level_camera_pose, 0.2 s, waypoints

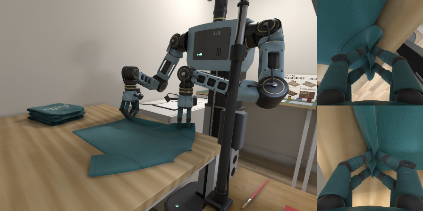R -138 246 876, 0 100 0, -68 0 -74, 0, tips 19 -1 130, 19 16 129, -19 11 128, -19 -5 128. L 120 237 736, 0 100 0, 18 0 98, 0, tips 19 7 131, 19 -9 131, -19 -6 127, -19 11 128. Base. Camera 1114, 1 21 98, 100 -4 0
R465561469500600500432500426000t500500500i500500500m500500500r500500500 L530559434500600500518500598000t500500500i500500500m500500500r500500500 B500500500

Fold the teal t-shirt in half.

R468562472500600500432500426000t500524483i500462476m500468479r500531477 L533559438500600500518500598000t500472481i500540469m500530478r500468477
